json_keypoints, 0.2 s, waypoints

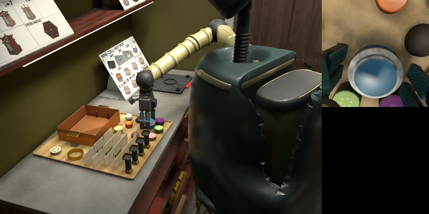R 561 -22 35, 0 0 -100, 58 -82 0, 86. Base. Camera -477 794 828, 66 -58 -47, -67 -74 -3
{"arm": {"points": [560.9, -21.7, 155.2, 530.6, 21.5, 35.0, 591.7, -65.5, 35.4]}, "base": [0.0, 0.0, 0.000]}

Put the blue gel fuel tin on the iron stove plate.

{"arm": {"points": [560.5, -22.1, 155.4, 536.2, 12.7, 35.3, 585.6, -57.7, 35.6]}}
